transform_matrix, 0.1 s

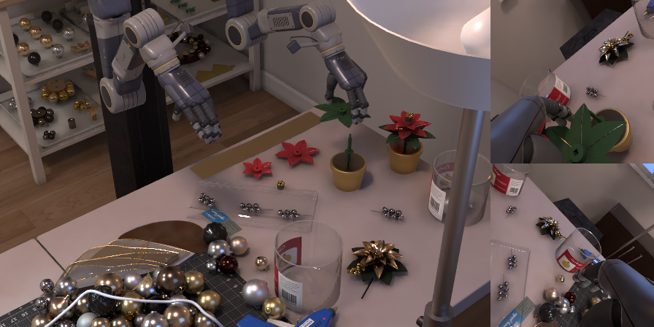R 375 -258 271, 0 0 -100, 100 0 0, 96, tips 15 -12 123, 21 106 124, 4 106 125, -13 107 122, -28 104 102. L 528 105 178, 2 -1 -100, -97 23 -2, 87, tips 15 4 125, 23 -97 126, 7 -98 125, -10 -43 56, -22 -42 51. Base. Camera 1375 -1289 1234, -51 61 -60, 78 62 -3
right matrix: 0.000 1.000 -0.002 0.375 1.000 0.000 0.000 -0.258 0.000 -0.002 -1.000 0.271; gripper: 0.096; thumb: 0.015 -0.012 0.123; index: 0.021 0.106 0.124; middle: 0.004 0.106 0.125; ring: -0.013 0.107 0.122; little: -0.028 0.104 0.102
left matrix: -0.234 -0.972 0.024 0.528 -0.972 0.234 -0.006 0.105 0.001 -0.024 -1.000 0.178; gripper: 0.087; thumb: 0.015 0.004 0.125; index: 0.023 -0.097 0.126; middle: 0.007 -0.098 0.125; ring: -0.010 -0.043 0.056; little: -0.022 -0.042 0.051
base: 0.000 0.000 0.000

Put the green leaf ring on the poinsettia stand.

right matrix: 0.000 1.000 -0.001 0.375 1.000 0.000 0.000 -0.258 0.000 -0.001 -1.000 0.271
left matrix: -0.234 -0.972 0.026 0.547 -0.972 0.234 -0.007 0.090 0.001 -0.027 -1.000 0.177; gripper: 0.072; thumb: 0.015 -0.009 0.126; index: 0.024 -0.092 0.126; middle: 0.006 -0.092 0.125; ring: -0.010 -0.043 0.055; little: -0.021 -0.042 0.051
